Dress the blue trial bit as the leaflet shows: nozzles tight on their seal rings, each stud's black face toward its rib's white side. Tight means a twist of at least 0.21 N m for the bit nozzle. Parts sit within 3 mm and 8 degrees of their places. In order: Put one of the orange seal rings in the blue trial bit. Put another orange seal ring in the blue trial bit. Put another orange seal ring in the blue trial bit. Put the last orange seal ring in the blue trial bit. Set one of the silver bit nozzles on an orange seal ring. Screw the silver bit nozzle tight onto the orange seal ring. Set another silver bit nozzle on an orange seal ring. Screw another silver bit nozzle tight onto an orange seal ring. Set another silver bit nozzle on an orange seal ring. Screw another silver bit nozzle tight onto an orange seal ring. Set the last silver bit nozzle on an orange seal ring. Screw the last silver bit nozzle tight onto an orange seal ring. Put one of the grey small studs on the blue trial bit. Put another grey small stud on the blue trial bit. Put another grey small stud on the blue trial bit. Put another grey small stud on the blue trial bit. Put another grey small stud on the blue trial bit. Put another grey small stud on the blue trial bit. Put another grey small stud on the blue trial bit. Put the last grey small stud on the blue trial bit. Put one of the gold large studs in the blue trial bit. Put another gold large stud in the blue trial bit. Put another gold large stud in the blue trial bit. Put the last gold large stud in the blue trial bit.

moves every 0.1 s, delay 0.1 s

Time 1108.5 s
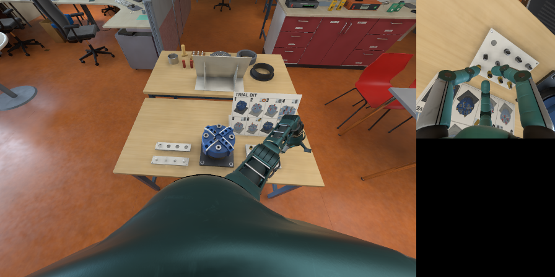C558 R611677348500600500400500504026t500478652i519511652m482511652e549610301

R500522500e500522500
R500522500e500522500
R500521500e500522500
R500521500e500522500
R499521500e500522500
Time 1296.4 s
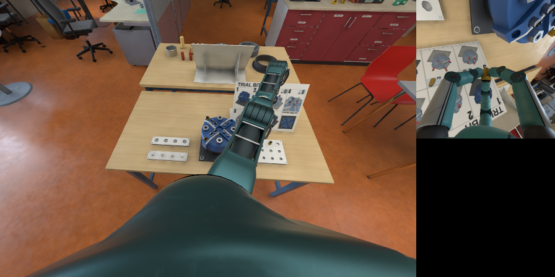C558 R557637387458588522425452545013t500486652i514508652m487508652e539582323

R489495496497481497500
R489496496497481497500
R488495497496481497500
R487496496496482498500
R486496496496481498500
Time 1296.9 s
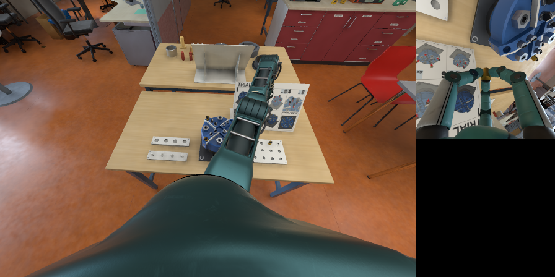C558 R551635385458591502411458520013t500486652i514508652m487508652e534579326

R487498493495482498500
R487497493495482498500
R486497492494482499500
R484498493494482500500
R485498494494483500500
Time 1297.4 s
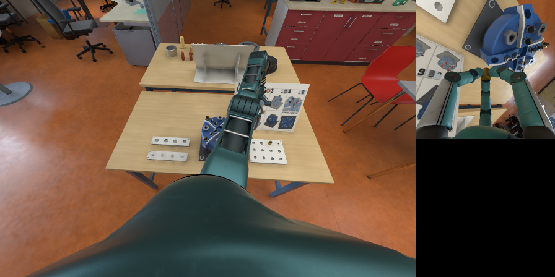C558 R545634381462591483408461497013t500486652i514508652m487508652e529579328

R488500494495486499500
R490505494497491499500
R491512493499496500500
R493514494
R495513496
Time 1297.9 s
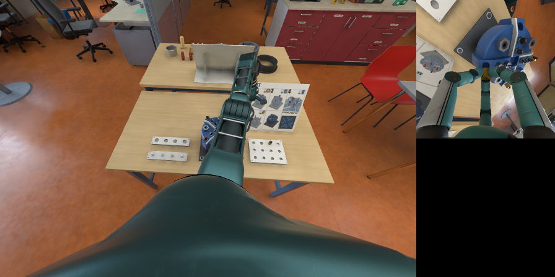C558 R539637378467590471410461483013t500486652i514508652m487508652e525584328

R497509498
R498506498
R499502500
hold
R500500500
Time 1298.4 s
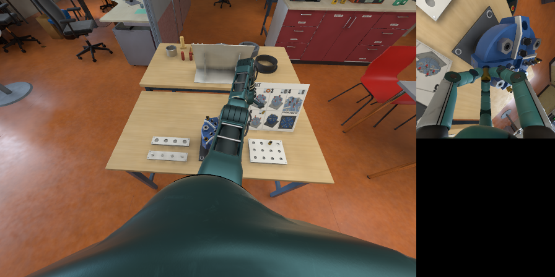C558 R538641377466590471410461483013t500486652i514508652m487508652e524588327

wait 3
Ri486494493m514493493
Ri486494493m514493493
Ri486494493m514493493
Ri486494493m514493492
R500500499i486494493m514493492
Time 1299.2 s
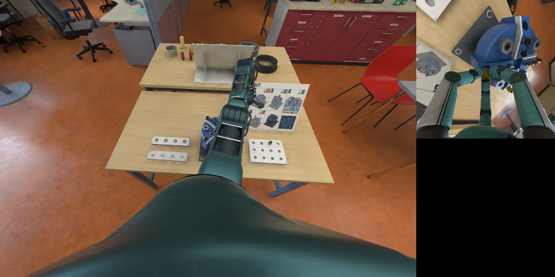C558 R538641377466590471410461483014t500486652i514508652m487508652e524589327

R499500498i486494493m514493492
R499501498i486494492m514493492
R498503498i486494492m514493492
R498503499i486494493m514493492
R498502499i486494493m514493492
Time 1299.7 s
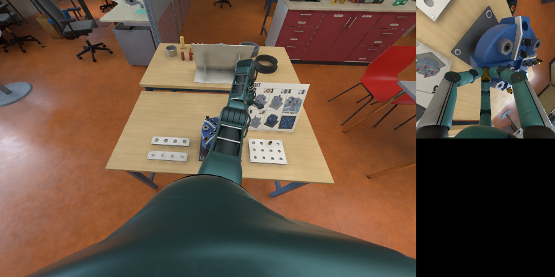C558 R537642376466590471410461483013t500486652i513508652m487508652e523591326

Ri486494493m514493492
R499501499i486494493m514493492
R499501499i486494493m514493492
R499502500i486494493m514493492
R499502500i486494493m514493492
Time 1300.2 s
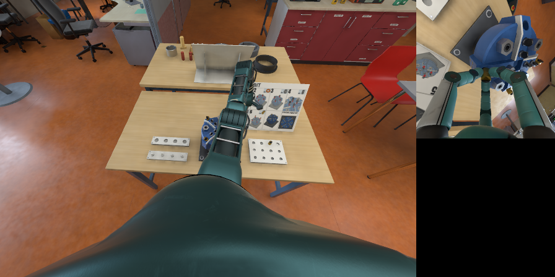C558 R537642376466590471410461483013t500486652i514508652m487508652e523592326

Ri486494493m514493492
R499502499i486494493m514493492
R499502498i486494493m514494492
R498502498i486494493m514494492
R498502498i486494493m514493493
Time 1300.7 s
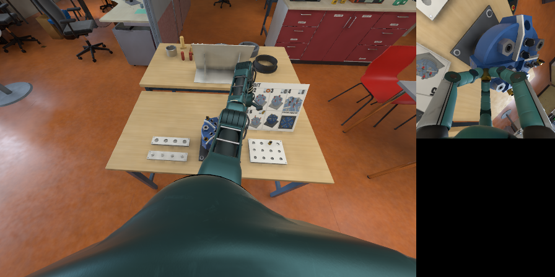C558 R537644375466590471410461483013t500486652i514508652m487508652e522593326

Ri486494493m514493493
R499501499i486494493m514493493
Ri487494493m514493492
Ri486494493m514493492
Ri486494493m514493492
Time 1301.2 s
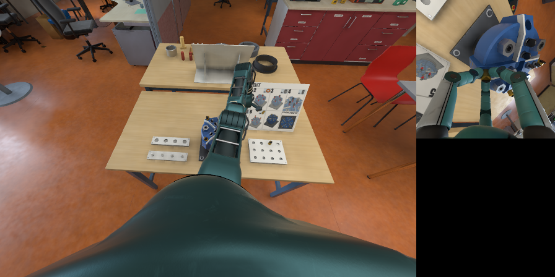C558 R536644375466590471410461483013t500486652i514508652m487508652e522593325

Ri486494493m514493492
Rt500509496i488494494m513494493
Rt500504498i494497497m506497497
Rt500499500i501500500m499500500
Rt500499500
Rt500498500i501501500m499501500
Rt500498500i501501500m499501500
Rt500497500i502501500m498501500
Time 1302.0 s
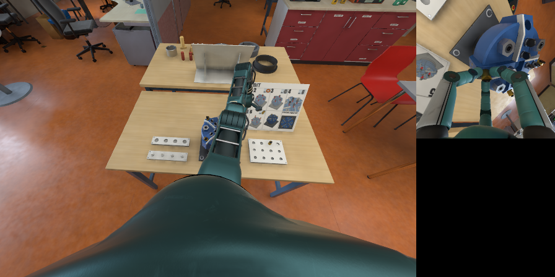C558 R536644375466590471410461483018t500484652i515509653m485509652e522593325

Rm499501500
Rt500498500
hold
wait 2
R501499501
R501497502
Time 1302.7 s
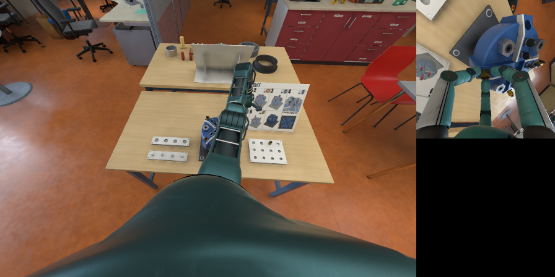C558 R536644375466590471410461483022t500481652i517510653m483510652e522593326

R502494503
R503492503m499500500
R503490502t500499500
R503489502
R503491502i501500500
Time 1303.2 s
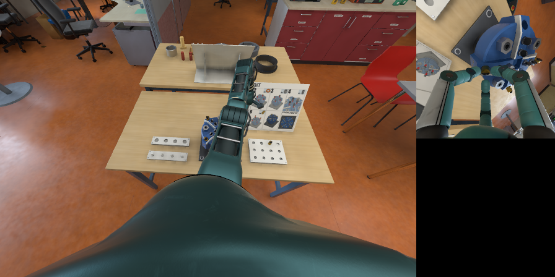C558 R538640377466590471410461483023t500480652i517510653m483510652e523589327

R503492502
R502494501
R501497500
R500499500
hold
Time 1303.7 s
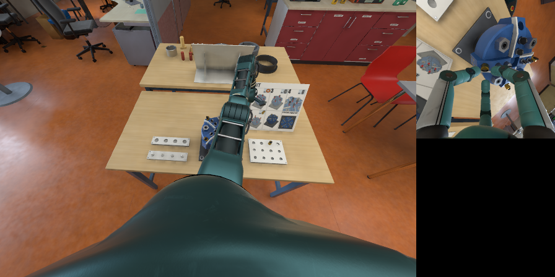C558 R539638377466590471410461483024t500480652i518510653m483510652e524586328

hold
R500500500
R501498500t500497500i502501500m497502500
R507489500500501499500
R514481498501504498500t500498500i502501500
R525482494502509495500
R533491489502513492500
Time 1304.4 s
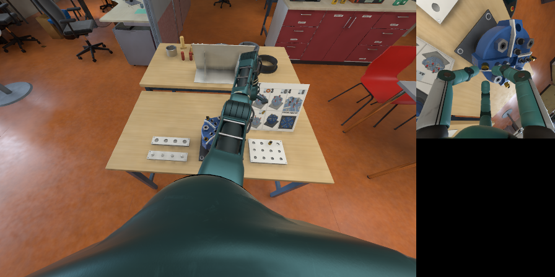C558 R543632377467591474408463486029t500477652i520511653m480512652e527585327

R538497486502515491500
R539500485503516491500
R541502485503516491500
R543504487503516490500
R544504488503516490500
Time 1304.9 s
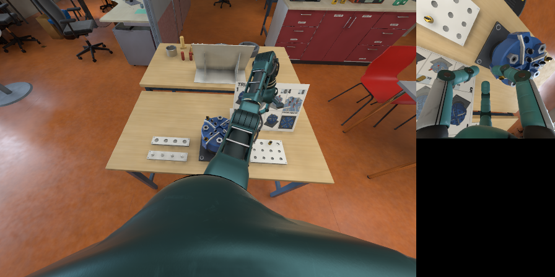C558 R563632370476596486403478511030t500477652i520511653m480512652e534592322

R544504488503515490500
R543506487503515491500
R542508487503516491500
R538508489503514491500
R533507492502512492500
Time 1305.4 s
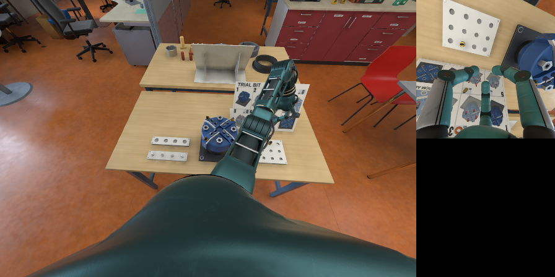C558 R585635364490599496407492537030t500477652i520511653m480512652e542592317

R526505495502509494500
R521503496501508495500
R516503497501506496500
R512503498501504498500
R508503498501502499500
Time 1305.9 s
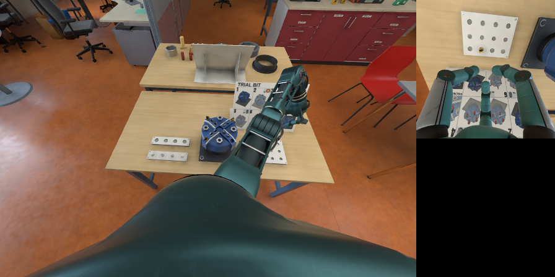C558 R597637362499600500413499550030t500477652i520511653m480512652e546589316

R506502499501501499500
R503501500500501499500
hold
R499499500
hold
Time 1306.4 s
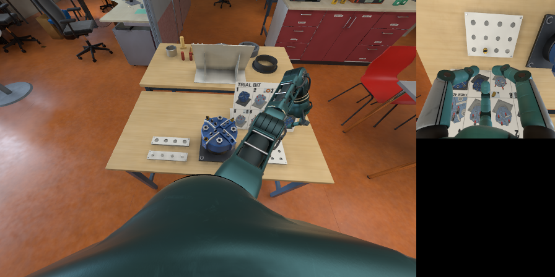C558 R599638361500600500414500552030t500477652i520511653m480512652e547588316

hold
R500500500
R500503500
R500509500e500509500
R500516500e500518500
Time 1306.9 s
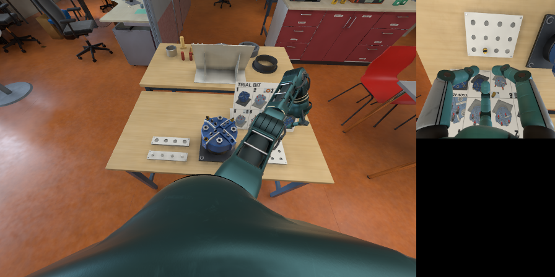C558 R599639361500600500414500552030t500477652i520511653m480512652e547588316

R500523500e500525500
R500526501e500526500
R500531500e499527499
R500529500e499526499
R500527500e500525499
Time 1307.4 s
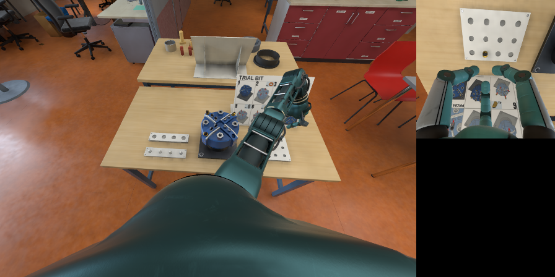C558 R599640361500600500414500552030t500477652i520511653m480512652e547587316

R500523500e500524500
R500524500e500525500
R500524500e500525500
R500524500e500525500
R500523500e500525500
